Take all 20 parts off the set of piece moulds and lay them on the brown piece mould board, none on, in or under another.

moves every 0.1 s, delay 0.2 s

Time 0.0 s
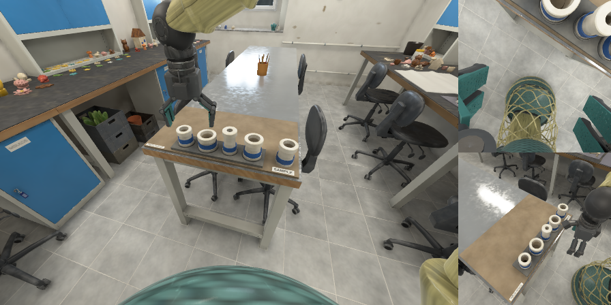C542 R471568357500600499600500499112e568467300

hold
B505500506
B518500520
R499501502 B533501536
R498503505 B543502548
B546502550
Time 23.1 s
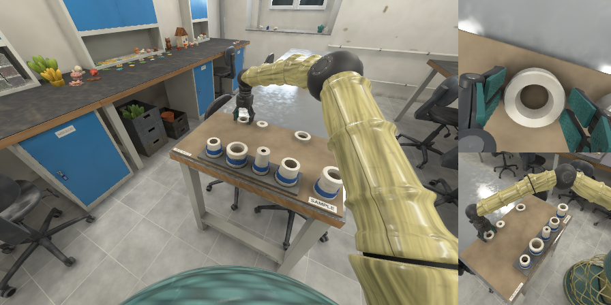C542 R520628462500600500589500454083e564534355

R500488499
R499477497
R498470488
R496469477
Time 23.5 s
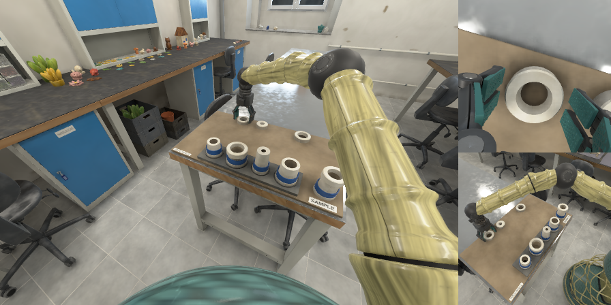C542 R520623462500600500589500454084e564531354

R495471466e518460480
R494476457e521459477
R493482452e519460475
R492486450
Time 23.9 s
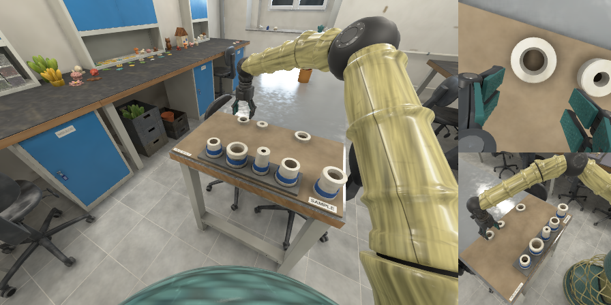C542 R518610446500600501589500454083e570515346

R492489450
R493491449499500500520e513469475
R492493448e513472475
R492494449
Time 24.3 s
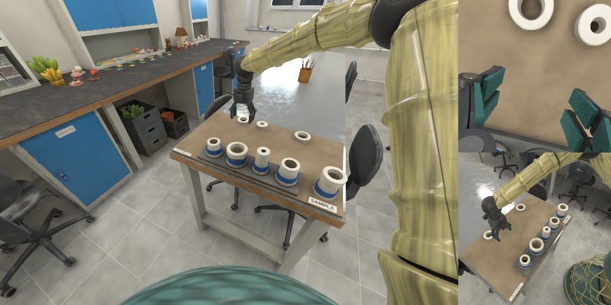C542 R515606426501600501589500454085e577498334

R492495449
R492496449e507477476
R492498448e507479477
R492500450e505480478
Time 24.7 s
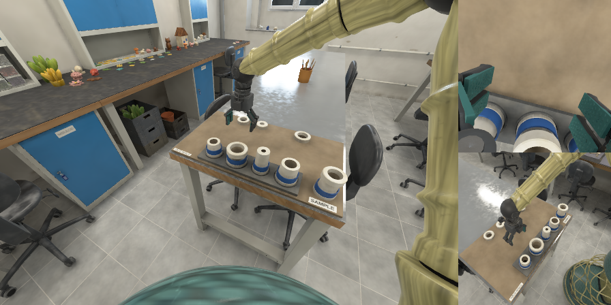C542 R512603401501600501589500454104e580486323

R492501454
R493502460
R495503470
R497504481499501501500
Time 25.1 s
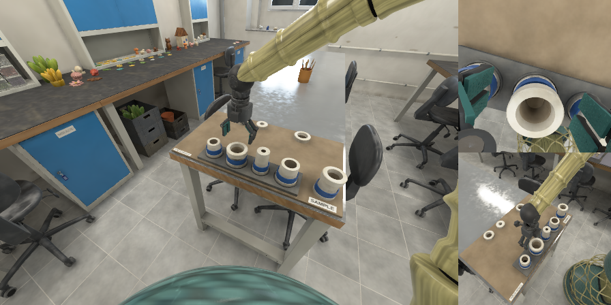C542 R509604382501600501589500454104e580478313

R498503491
R499501498499500500500
hold
hold
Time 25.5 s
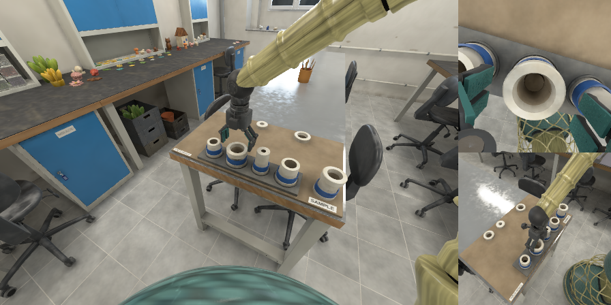C542 R508605378500600500588500453104e579476311

R499510499e501505506
R499520499
R500520500
R500514499
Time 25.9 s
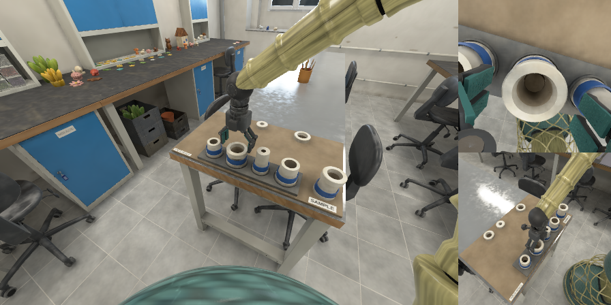C542 R508609378500600500588500453104e579478314

R500506499
hold
R500500500
R500500499500500500471
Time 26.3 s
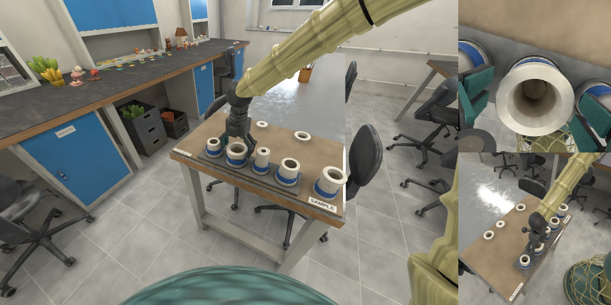C542 R508613378500600500588500453104e578479315

hold
hold
hold
hold
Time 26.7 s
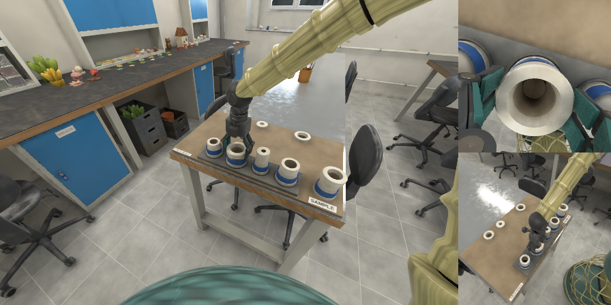C542 R508613378500600500588500453085e578479315

hold
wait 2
R500492501
R502484503
R510482509
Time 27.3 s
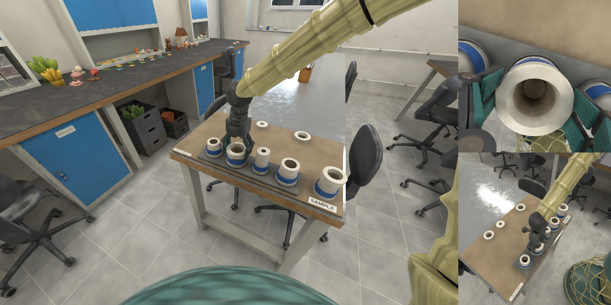C542 R508612378500600500588500453085e578479314

R519485517e519504499
R529493528e524511505
R537501535e524515509
R540506538e522518511
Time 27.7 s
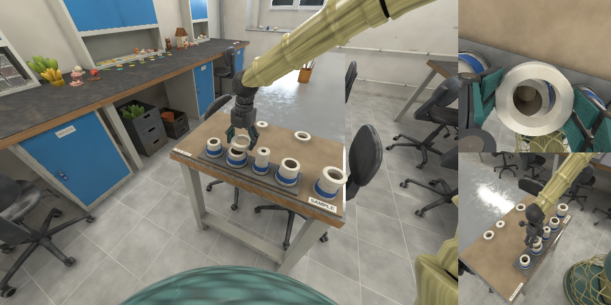C542 R516606386500600500589500454085e586480314

R540508537e520518512
R540511537e518519513
R540513537e516521514
R539515537e515522514
